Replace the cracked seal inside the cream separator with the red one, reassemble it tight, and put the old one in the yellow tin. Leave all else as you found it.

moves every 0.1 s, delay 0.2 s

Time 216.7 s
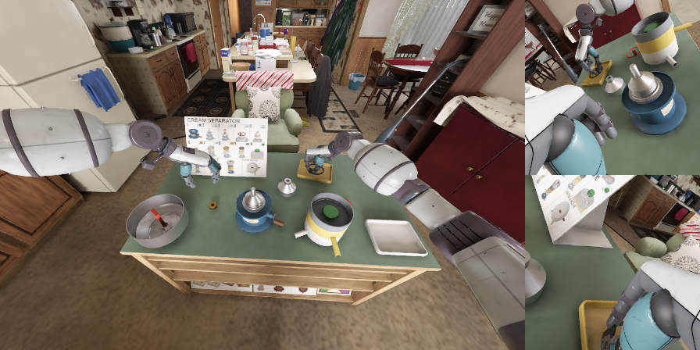C545 R567661420499600500436499577003t521541653i524573655m509556579e624605295 L446629368500600500407500462060t521482653i530402654m506402655e348540283 E500545

hold
R500501500
hold
Rt502506499
R500501500
hold
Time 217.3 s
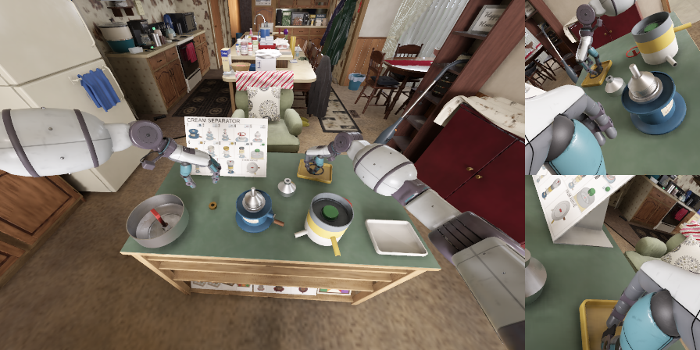C545 R567661420499600500436499577003t521541653i524573655m509556579e624605295 L446629368500600500407500462060t521482653i530402654m506402655e348540283 E500545

hold
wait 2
R501501500
R501502500
R500504500
R499505500
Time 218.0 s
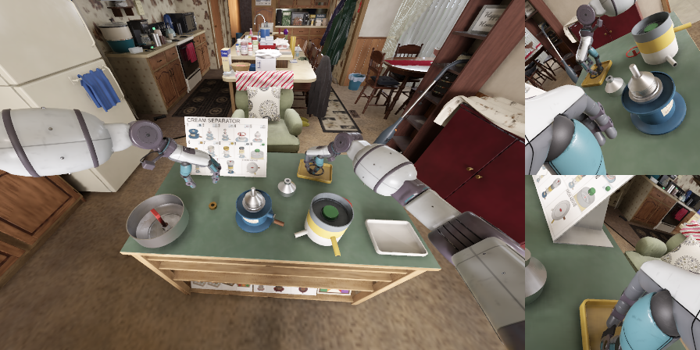C545 R567662420500600500436499577003t522541653i524573655m509556579e624606295 L446629368500600500407500462060t521482653i530402654m506402655e348540283 E500545

R499506500
R500504500
R500503500
hold
hold
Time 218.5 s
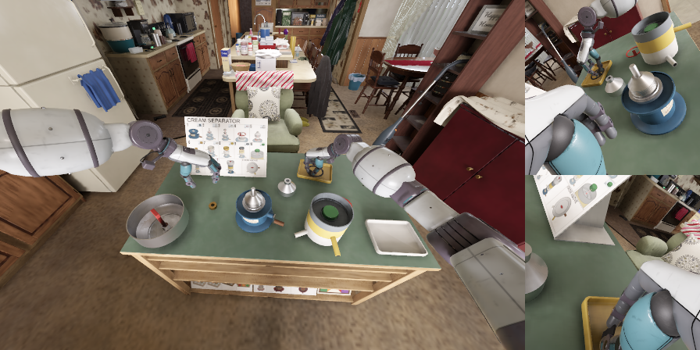C545 R567664420500600500436500577003t522541653i524573655m509556579e624606295 L446629368500600500407500462060t521482653i530402654m506402655e348540283 E500545

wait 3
R500499500
hold
R500499500
hold
hold
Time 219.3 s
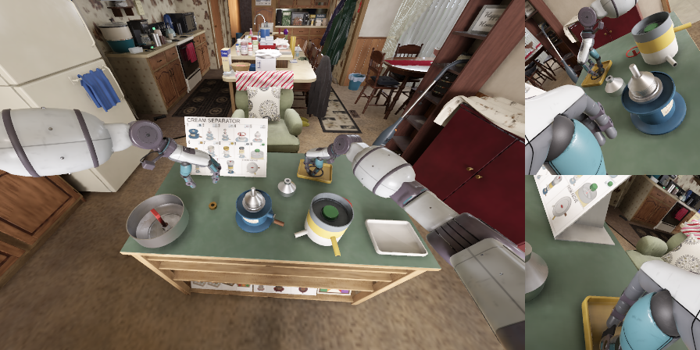C545 R567664420499600500436499577003t522541653i524573655m509556579e624606295 L446629368500600500407500462060t521482653i530402654m506402655e348540283 E500545

Rt500503499i500496499
Rt499500500i500499500
Rt500499500i500501500
hold
Rt501499500i500501500
Rt501499500i500501500
Rt500495500i499506500m500500501
Rt500492500i499509500m500501504
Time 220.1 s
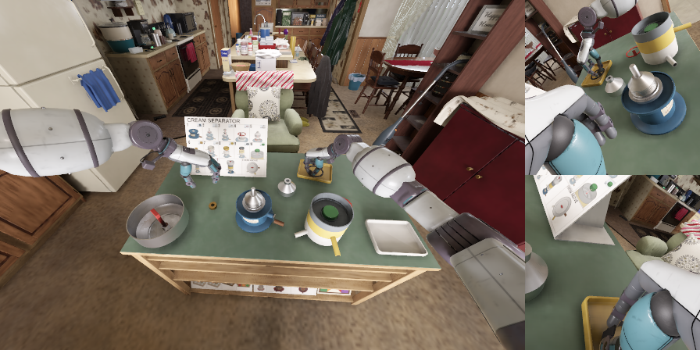C545 R567664420499600500436499577006t522539653i524575655m509556579e624606295 L446629368500600500407500462060t521482653i530402654m506402655e348540283 E500545

Rt499489500i498512500m500499508
Rt500493500m500496507
Rt500496500m500498507
Rm500500506
hold
